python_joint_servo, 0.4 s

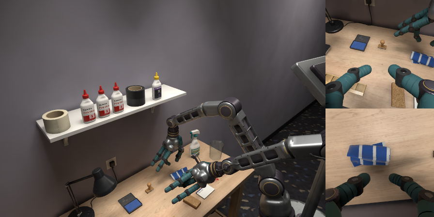R joints 67 13 -14 91 -1 56 -72, 156 -875 1021, 0 0 -100, 99 -13 -1, 46, tips 0 -39 232, 37 164 207, 0 36 235, -37 164 207. L joints -65 40 1 109 -32 -1 110, 346 -589 1156, 20 -75 -64, -97 -26 0, 41, tips 0 36 232, 37 -165 206, 0 -33 235, -37 -165 206. Torso joints 63. Camera 1111 103 2103, -60 -68 -42, -75 66 -1
right.servo_j([1.162, 0.233, -0.236, 1.593, -0.017, 0.976, -1.249])
right.gripper.move(0.046)
right.move_thumb(0.000, -0.039, 0.232)
right.move_index(0.037, 0.164, 0.207)
right.move_middle(0.000, 0.036, 0.235)
right.move_ring(-0.037, 0.164, 0.207)
left.servo_j([-1.132, 0.690, 0.023, 1.909, -0.557, -0.009, 1.925])
left.gripper.move(0.041)
left.move_thumb(0.000, 0.036, 0.232)
left.move_index(0.037, -0.165, 0.206)
left.move_middle(0.000, -0.033, 0.235)
left.move_ring(-0.037, -0.165, 0.206)
torso.move(0.063)

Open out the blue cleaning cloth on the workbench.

right.servo_j([1.187, 0.309, -0.238, 1.607, 0.013, 0.886, -1.281])
left.gripper.move(0.042)
left.move_thumb(0.000, 0.036, 0.231)
left.move_index(0.037, -0.164, 0.206)
left.move_middle(0.000, -0.034, 0.235)
left.move_ring(-0.037, -0.164, 0.206)
